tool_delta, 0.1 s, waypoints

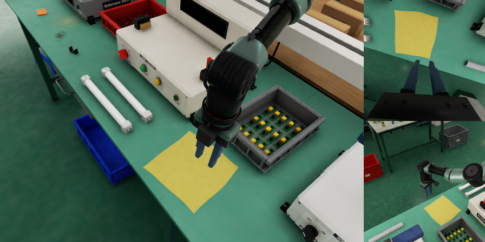R 78 512 348, -5 100 5, 77 7 -64, 25. Camera 696, 4 75 66, 100 -5 0

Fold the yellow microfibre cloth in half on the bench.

R495522512500500507500
